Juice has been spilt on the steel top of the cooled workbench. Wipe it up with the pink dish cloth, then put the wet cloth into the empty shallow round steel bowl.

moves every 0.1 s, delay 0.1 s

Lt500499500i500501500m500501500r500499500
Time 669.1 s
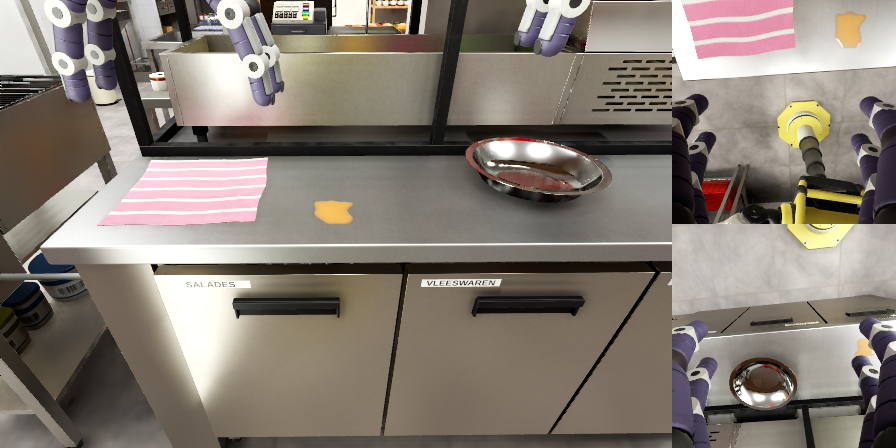C535 R582512353500600500400500507202t529383735i529616735m471616735r471384735e623459247 L449528371500600500600500493202t529617735i529383735m471383735r471617735e356473305

R503500498e507502500 L498502503t500488500i500512500m500512500r500488500e498505505
R508500494e517507500 L496505509e495513513
R517501489e524507493 L492511518t500490500i500511500m500511500r500489500e494517517
R526501484 L488516526500499500500t500494500i500511500m500511500r500489500
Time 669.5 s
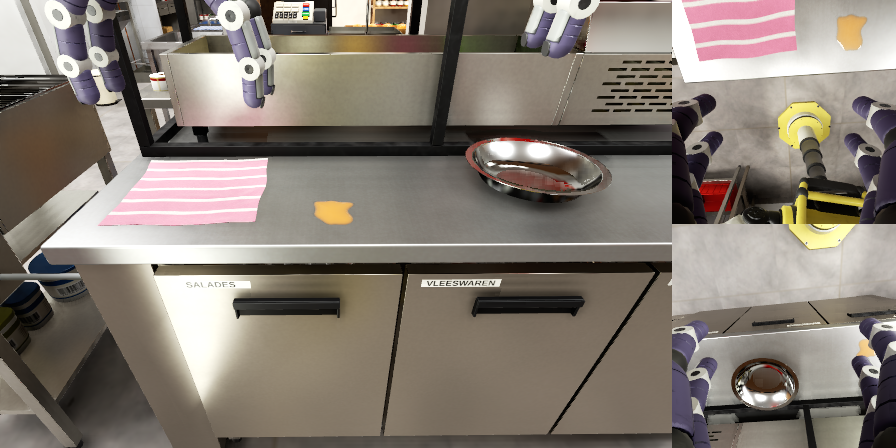C535 R584512351500600500400500507202t529383735i529616735m471616735r471384735e626460247 L448529374500600500600500493185t529605735i529395735m471395735r471605735e355475307

R532499477 L484520532t500495500i500511500m500511500r500489500
R538498473e538509478 L482522537500498500500t500494500i500511500m500511500r500489500
R541500473e543514479 L481525541t500493500i500511500m500511500r500489500
R543501473e538514478 L481526543t500492500i500511500m500511500r500489500
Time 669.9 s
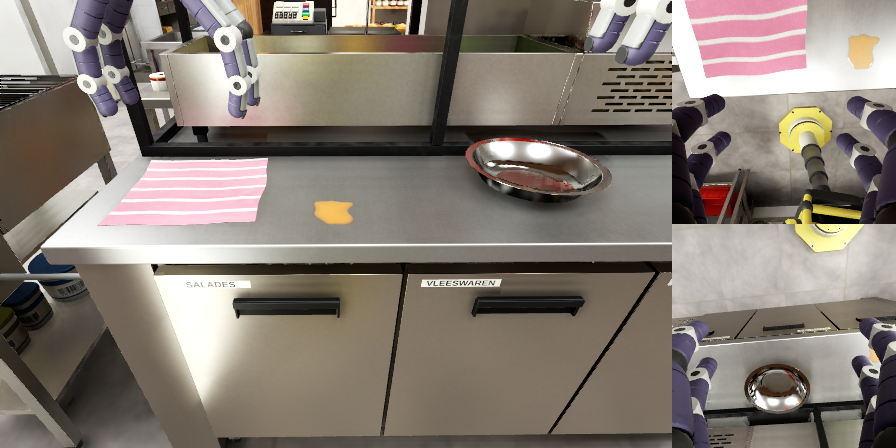C535 R599511341500600501400500507202t529383735i529616735m471616735r471384735e639462238 L441538388501600499600499495164t529598735i529408735m471408735r471592735e353482314

R539500473 L480525542501499501500t500492500i500511500m500511500r500489500
R534498475 L479524541502498501500t500492500i500511500m500511500r500489500
R526499482 L480524541t500491500i500511500m500511500r500489500e502511512
R519500488 L480525542502498501500t500491500i500511500m500511500r500488500e503511512
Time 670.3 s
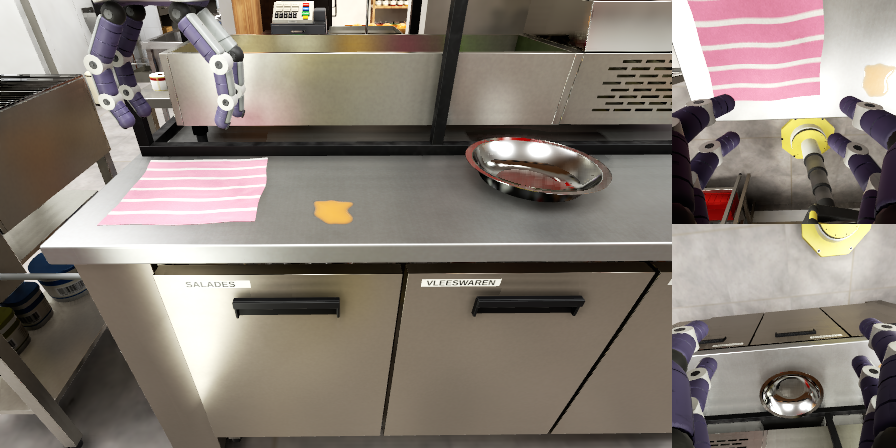C535 R614511331499600501400499507202t529383735i529616735m471616735r471384735e654467227 L433548405501600498600499496140t529587735i529422735m471422735r471578735e354488322

R510500493 L480525542t500491500i500504500m500504500r500495500e505512514
L480526541t500491500i500505500m500505500r500495500e505513514
L480528540502499501500t500490500e505515514
R500500501 L483530537502498500500t500502500i500501500m500501500r500499500e505515514
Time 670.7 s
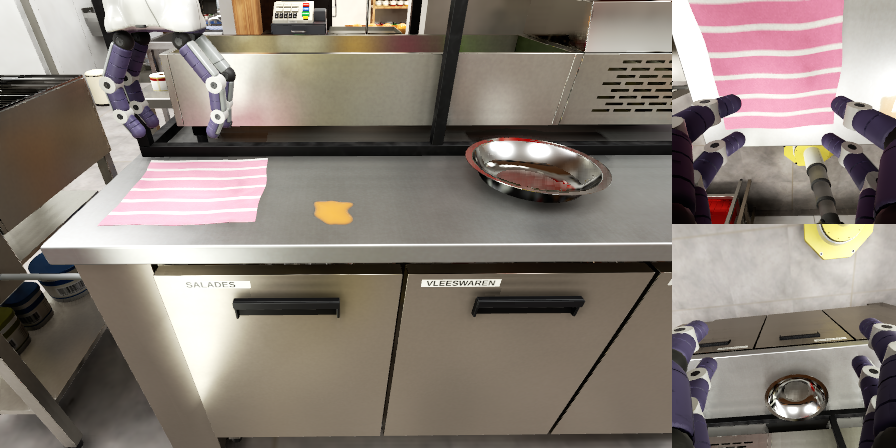C535 R618512328500600501400500507202t529383735i529616735m471616735r471384735e657469224 L424560423500600498600500498120t529575735i529430735m471430735r471570735e357495328

L486534532t500494500i500514499m500514499r500486499
L489537525503499501500t500496500i500501500m500501500r500499500e495523513
L492539517t500496500m500499500e489526511
L495540510t500497499i500501500m500501500r500499500e488521507
